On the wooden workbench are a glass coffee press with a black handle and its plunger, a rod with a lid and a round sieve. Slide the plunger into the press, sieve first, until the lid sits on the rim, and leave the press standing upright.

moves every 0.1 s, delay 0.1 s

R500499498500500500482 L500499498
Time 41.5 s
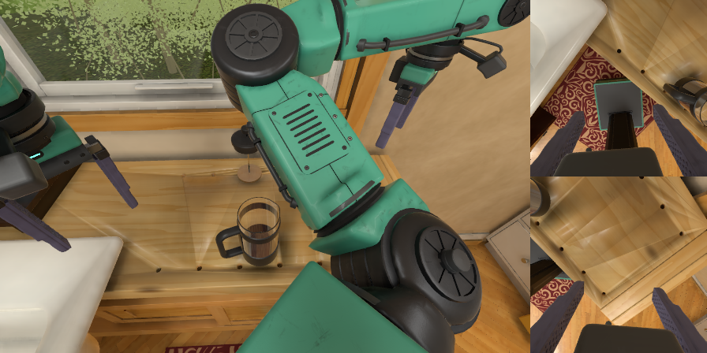C548 R567574347500600500568500573080e500527318 L444571294500600500568500573080e419518224

R494501501501499501500
R485503507502497503500
R474506514503496505500
R464509520504495507500
R457511523505494508500
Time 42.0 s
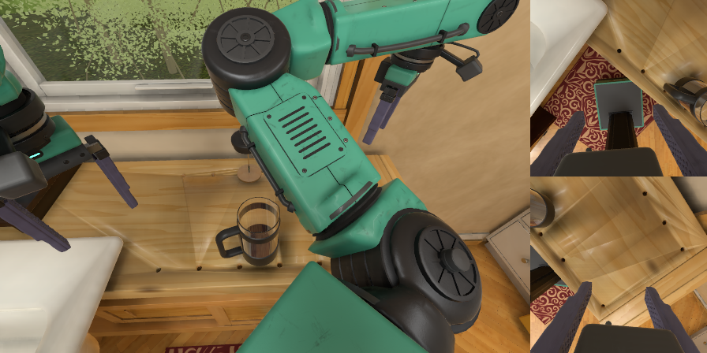C548 R559577352495600503565501576062e497528317 L444571294500600500568500573080e419518224

R455511524505493509500
R454511524506493509500
R454511524506493510500
R454511524506493510500
R454511525507492511500
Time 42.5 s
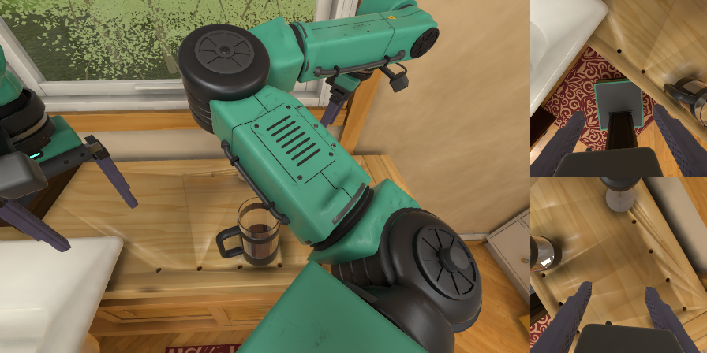C548 R535584366478597510554504584062e491530312 L444571294500600500568500573080e419518224

R454511525507492511500
R453510525507493510500
R453510525507493510500
R454510525506493510500
R456510524506493509500
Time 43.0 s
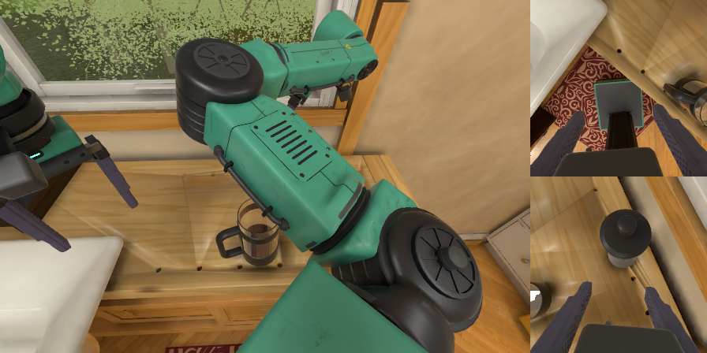C548 R510590380459590515541503591062e489532311 L444571294500600500568500573080e419518224

R458509522506494508500
R465507518505495507500
R475504513504496507500
R486501507504497505500
hold
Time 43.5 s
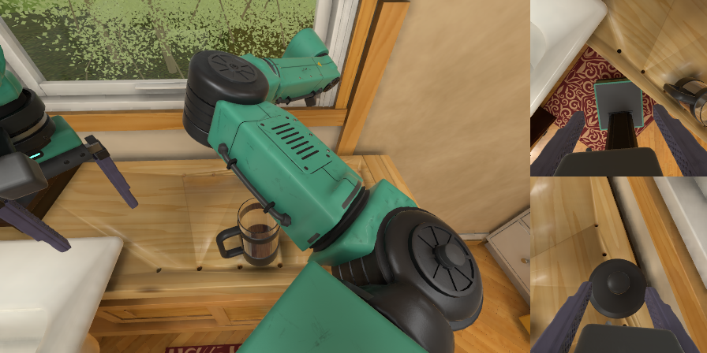C548 R492595390446583517531501595062e490536314 L444571293500600500568500573080e419518223

R499498499
hold
hold
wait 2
R501498497
R501498497
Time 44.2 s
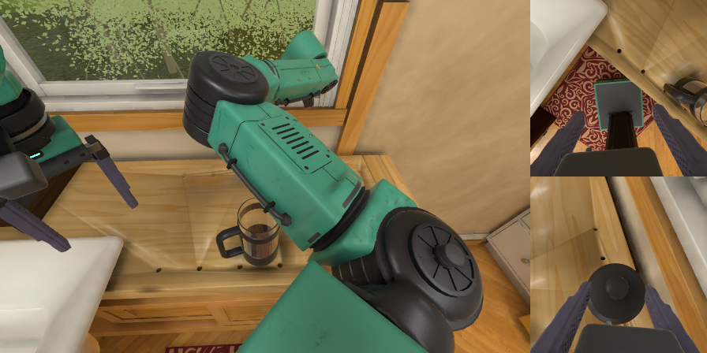C548 R491595391445582518531500595062e490536314 L444571294500600500568500573080e419518224

hold
hold
hold
R496509499
R491519500
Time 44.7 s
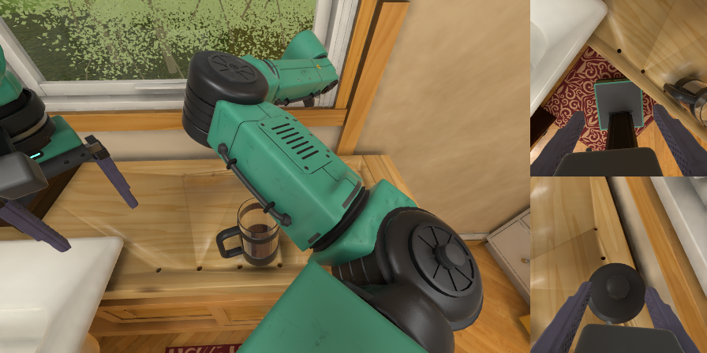C548 R491595391445582518531500595062e490536314 L444571294500600500568500573080e419518224

R490522501
R491518501
R495510500
R499503499
hold
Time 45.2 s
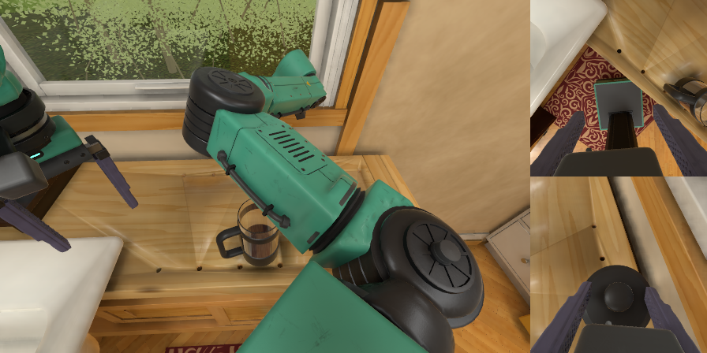C548 R487604392446582518531500595062e489540314 L445571293500600500568500573080e419518223

hold
R500498498500500500460 L500498499502503501500
R500497498500500500460 L500496500503507502500
R500489498500500500460 L499495499504509502500
R500480498500500500462 L500494499505510502500
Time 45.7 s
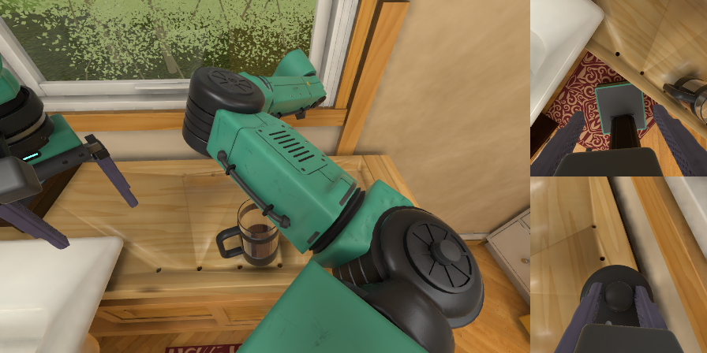C548 R487603392446582518531500595031e489540314 L444570294498600503573500569080e419518223

R500467496500497500500 L500493499506512503500
R500458493500493500500 L500492499506513503500
R501452490501488500500 L500491499506514503500
R502451486501485500500 L499491500507514503500
R503452480500483501500e514474499 L500491500507514503500
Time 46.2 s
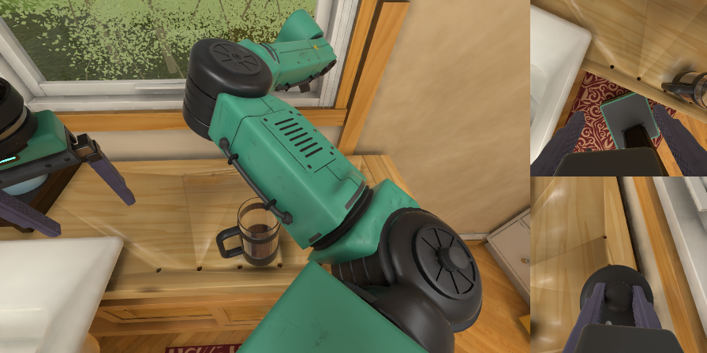C548 R487584389444582511518499598030e491533313 L444566295495599514587497549080e417518219

R503453475500483501500e518465494 L500491500506514503500
R504456468500483500500e518461487 L500492500506513503500
R505461462500483500500e518461482 L500492499506513503500
R505468456500483500500e518462477 L500493499506512503500
R506474452500482500500e519465473 L500494499506511503500
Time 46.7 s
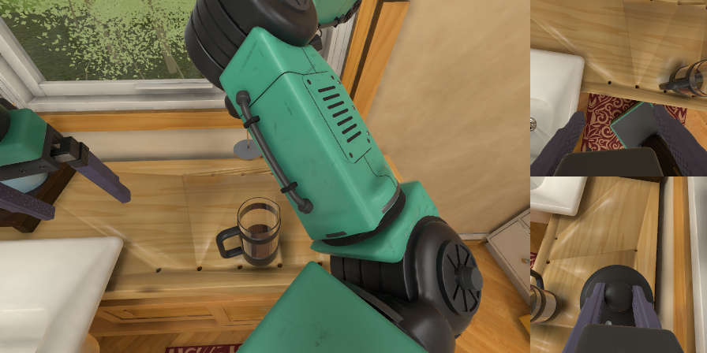C548 R489562374443582493488499599030e499515307 L444562295495596527597498526080e414519214

R507482449500482500500e516470471 L501496499505510502500
R507488448499482500500e515475469 L501497499504508502500
R508493447499482500500e510481469 L500498499
R508496446500482499500e503487469
R508499446500482499500
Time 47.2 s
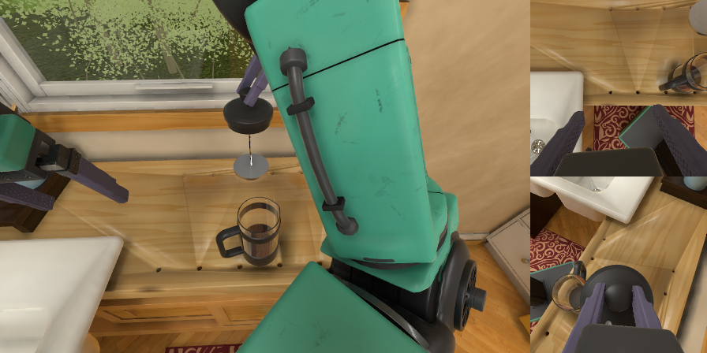C548 R493555347448582476457499590030e506499291 L444561296496594534599500512080e412521211

R508500446499483500500
R508501450499483500500
R508503457499483500500
R506506468499485500500
R503507481499489500500
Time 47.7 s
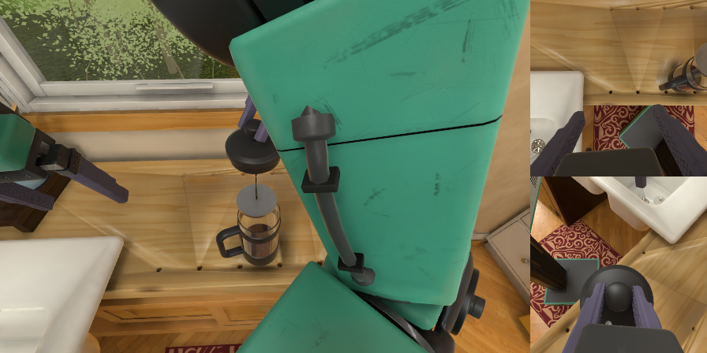C548 R496556323457582462432499574030e506496275 L444561296496594534599500513080e412521212

R502505491500494500500
hold
hold
hold
hold
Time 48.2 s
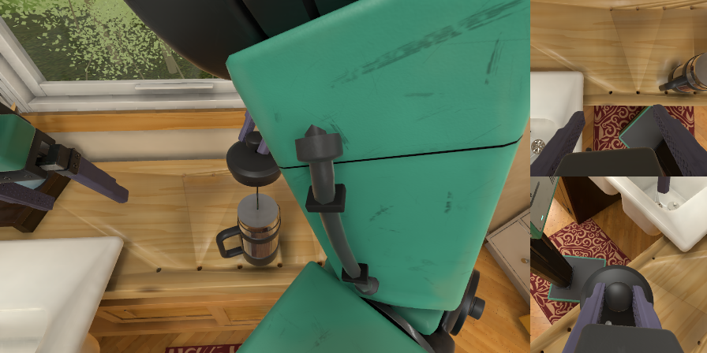C548 R497558319461582458427500568030e505496272 L444561296496594534599500513080e412521211

hold
L501499498
hold
L501499498
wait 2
R502503499e503499502
R503507499e502499503
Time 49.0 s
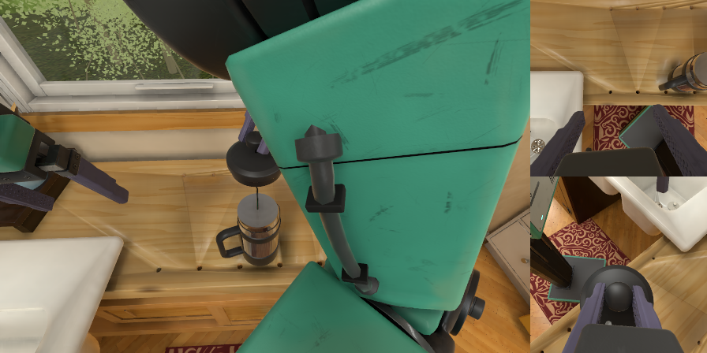C548 R497558319461582458427499568030e505496272 L444561296496594534599500513080e412521211

R502509499e500500504
R501510500e498501504
R500513499e498502505
R500517499500500499500e497502505
R500525499
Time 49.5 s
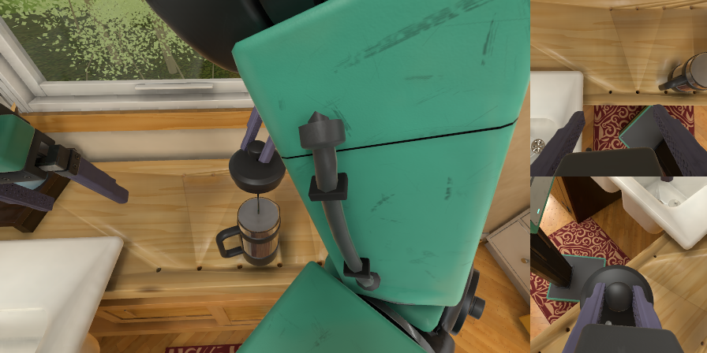C548 R497563319460582458427499568030e506496274 L444561296496594534599500513080e412521211

R501533499
R501538499
R500539499
R500538499
R501535499e498506520
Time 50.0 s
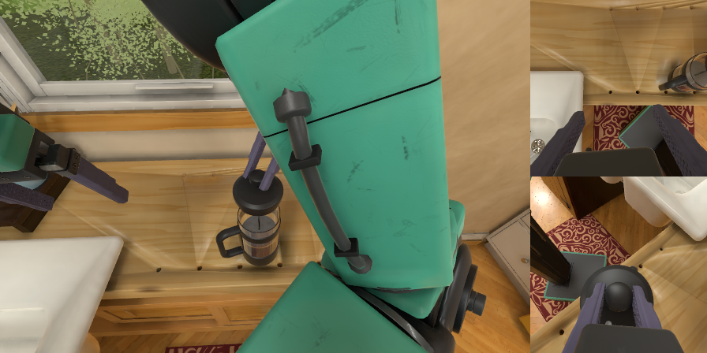C548 R497582320461582458427500568030e503499281 L444561296496594534599500513080e412521211

R501527499e500504516
R501518499
R501512499500500499500
R500509498
R500508499
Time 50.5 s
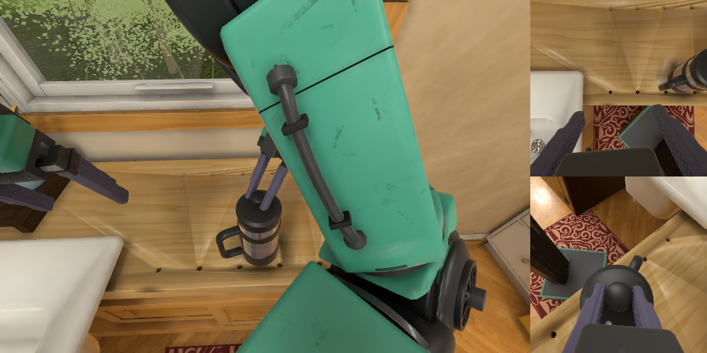C548 R497596320462582458427501568030e502501289 L444561296496594534599500513080e412521211

R500507499
R501504499
hold
hold
hold
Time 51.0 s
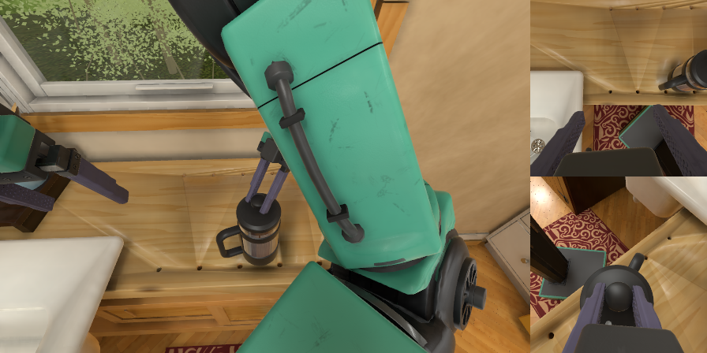C548 R497598320461582458427500568030e502502291 L444561296496594534599500513080e412521212

R500499500500500500500
hold
hold
hold
hold
R501500499500500500532
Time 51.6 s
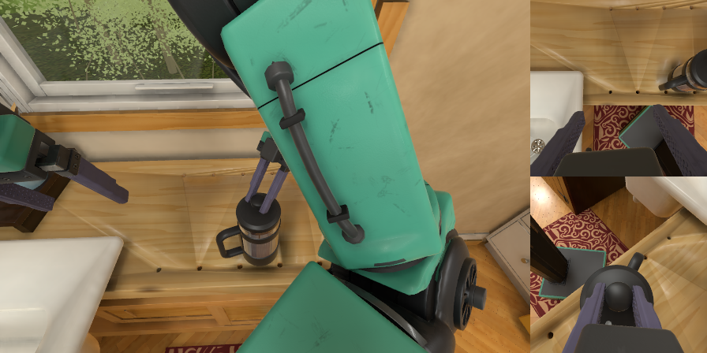C548 R497598320461582458427500568030e502502290 L444561296496594534599500513080e412521211

hold
hold
hold
R501497499
R503490501
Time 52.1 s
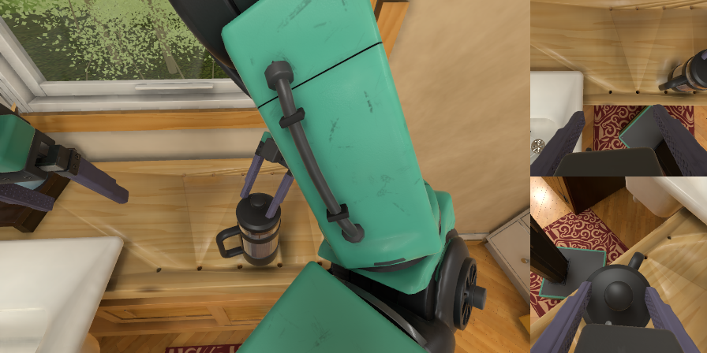C548 R497598320461582458427500568062e502502291 L444561296496594534599500513080e412521211

R506481503
R508471506
R509466507
R508471507
R505481505
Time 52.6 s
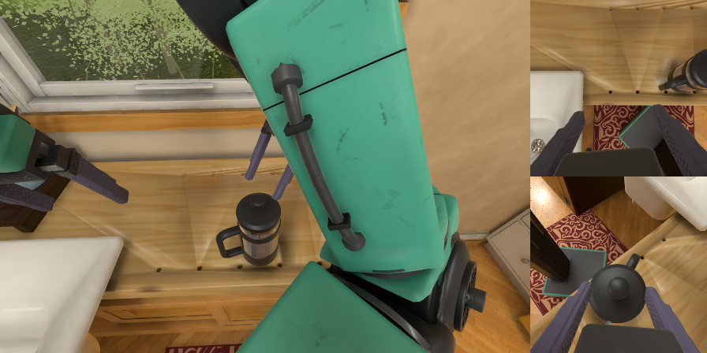C548 R501586323461582458427500568062e503500287 L444561296496594534599500513080e412521211

R503490502
hold
hold
hold
hold
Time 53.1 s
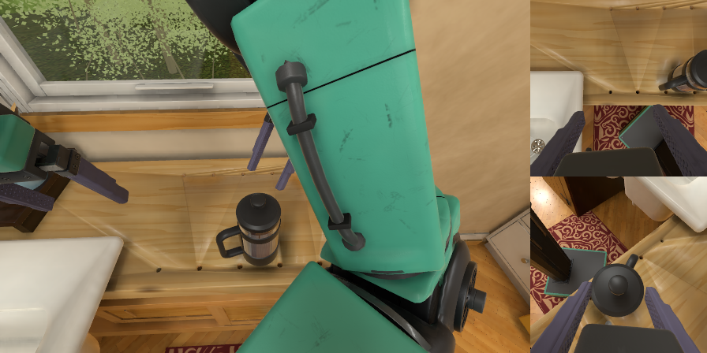C548 R502582324461582458427500568062e504499286 L444561296496594534599500513080e412521211

hold
hold
hold
hold
hold
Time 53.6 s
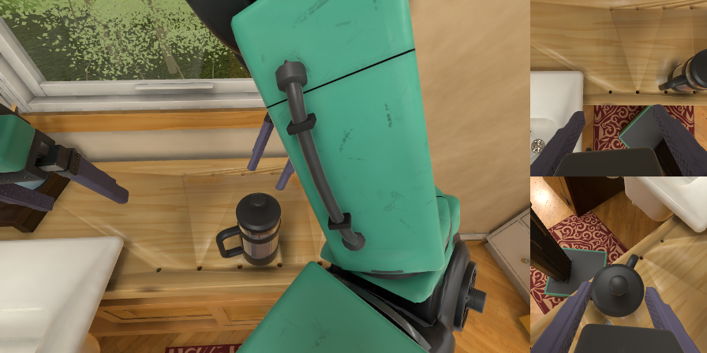C548 R502582324461582458427500568062e504499287 L444561296496594534599500513080e412521211

done
